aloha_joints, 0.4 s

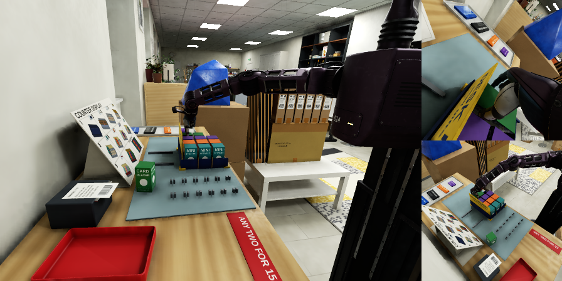R joints 90 37 -123 41 79 -64 91, 615 -440 102, -1 5 -100, 24 -97 -5, 35, tips 12 6 105, 12 70 106, 5 38 53, -9 36 47, -18 35 42. Torso joints 756. Base. Camera 462 544 386, 3 -95 -30, -100 -4 4
[1.562, 0.638, -2.152, 0.713, 1.377, -1.115, 1.589, 0.43, 0.012, 0.006, 0.105, 0.012, 0.070, 0.106, 0.005, 0.038, 0.053, -0.009, 0.036, 0.047, -0.018, 0.035, 0.042, 0.756, 0.000, 0.000, 0.000]

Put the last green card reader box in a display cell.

[1.579, 0.647, -2.152, 0.732, 1.372, -1.126, 1.592, 0.43, 0.012, 0.007, 0.105, 0.013, 0.070, 0.106, 0.005, 0.038, 0.053, -0.009, 0.036, 0.047, -0.018, 0.035, 0.042, 0.756, 0.000, 0.000, 0.000]
